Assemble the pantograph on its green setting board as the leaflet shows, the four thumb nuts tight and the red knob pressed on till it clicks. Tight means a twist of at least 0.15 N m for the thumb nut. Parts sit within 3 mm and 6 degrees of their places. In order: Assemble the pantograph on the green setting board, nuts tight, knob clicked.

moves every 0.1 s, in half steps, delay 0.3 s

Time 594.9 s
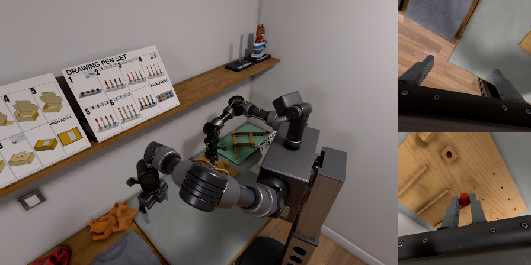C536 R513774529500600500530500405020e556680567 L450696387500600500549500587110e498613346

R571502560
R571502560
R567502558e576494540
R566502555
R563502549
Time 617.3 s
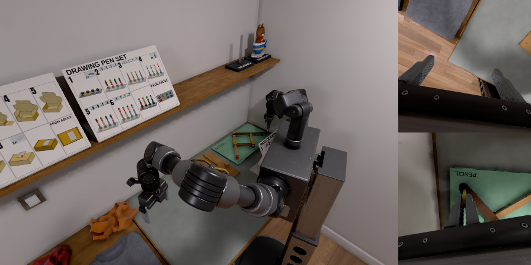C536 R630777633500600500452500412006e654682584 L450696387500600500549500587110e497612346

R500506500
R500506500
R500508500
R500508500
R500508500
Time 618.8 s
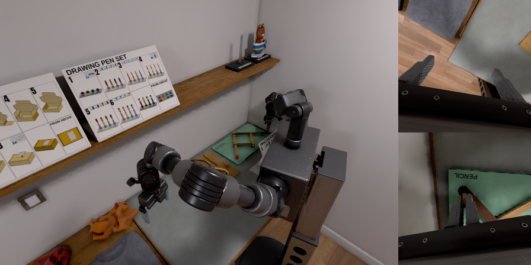C536 R630782633500600500452500412006e653683584 L450696387500600500549500587110e497612346

hold
R500504500
hold
R501504498
hold
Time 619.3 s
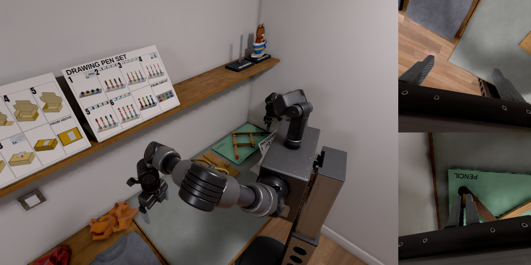C536 R630782634500600500452500412006e652683584 L450696387500600500549500587110e497612346

R501502498
R500500500
hold
hold
hold
hold
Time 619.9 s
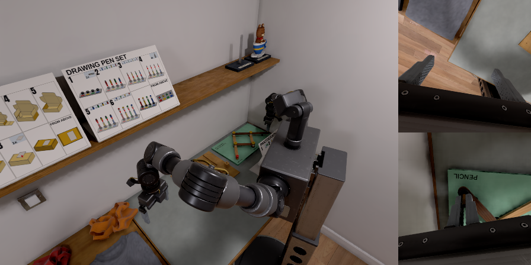C536 R630783633500600500452500412006e652683584 L450696387500600500549500587110e497612346

hold
R500500500500500500524
hold
hold
hold
R501498498
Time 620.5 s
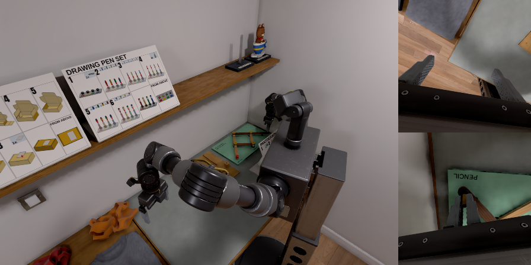C536 R629783633500600500452500412023e652683584 L450696387500600500549500587110e497612346

R501496498
R500492500
R500486500
R500482500
R500478500
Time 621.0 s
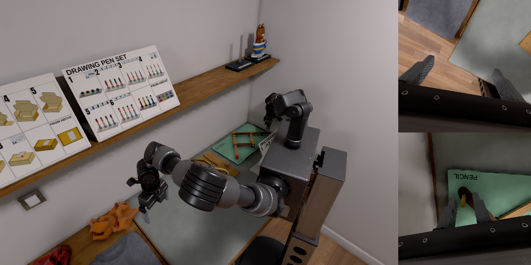C536 R630782633500600500452500412030e653683584 L450696387500600500549500587110e497612346

R500476500
R500476500
R498476499500500500505
R496474498
R494474495500500500508
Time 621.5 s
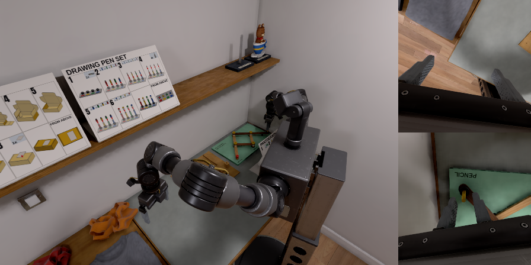C536 R630777633500600500452500412030e655682584 L450696387500600500549500587110e497612346

R485470490
R476470486500500500509
R469468482
R464468478500498500510
R460468473
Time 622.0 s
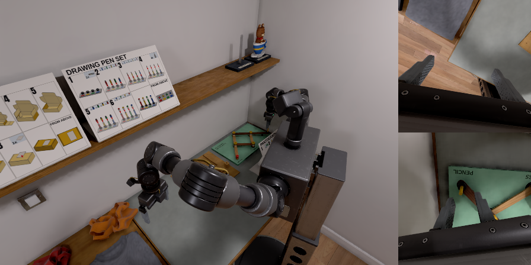C536 R627770632500600500452500412047e657681583 L450696387500600500549500587110e497612346

R456470471500496500511
R453474468498494499500
R455476469498494499510
R462480474500494500500
R470484480500496500500
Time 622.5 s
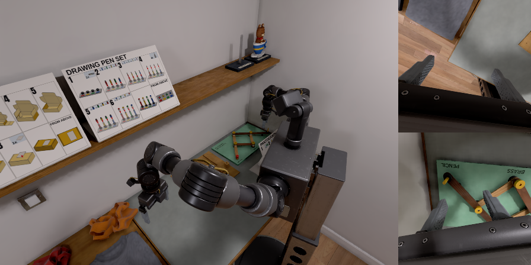C536 R617763625500600501454501411068e657680583 L450696387500600500549500587110e497612346

R473488482500496500511
R470486480497496501500e488494505
R468484479499494502500e487482504 Le500498500
R464480478500494500510
R458476472500494500500
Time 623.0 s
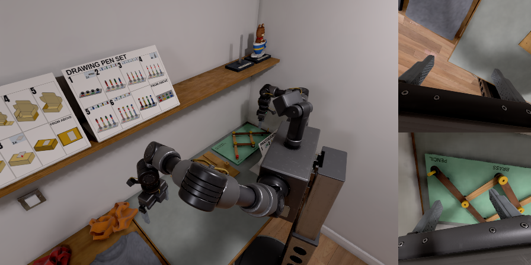C536 R609759620500600500457500409089e655679584 L450695387500600500549500587110e497612346

R452472467500492500508e476472508 Le502500501
R455478469
R460478473500494500503
R472486479
R482490487500496500500
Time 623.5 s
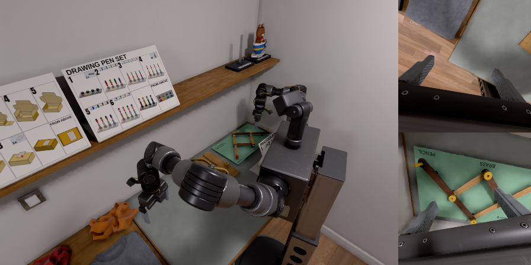C536 R599754614500600501462500407107e650673585 L450696387500600500549500587110e498612346

R489494495
hold
hold
hold
hold
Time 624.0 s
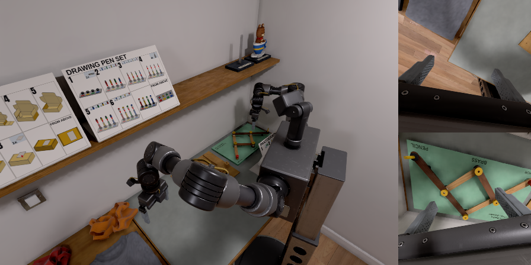C536 R595751611500600501465501406110e648672586 L450696387500600500549500587110e498612346

hold
hold
hold
hold
hold
hold
R501500498
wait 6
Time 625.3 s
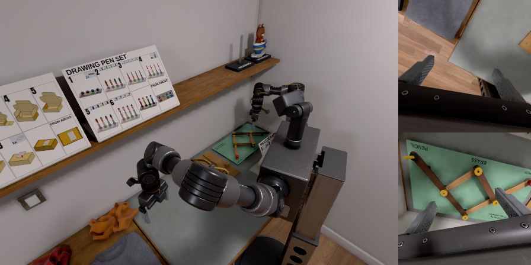C536 R595751611500600501465501407110e648672586 L450696387500600500549500587110e498612346

done
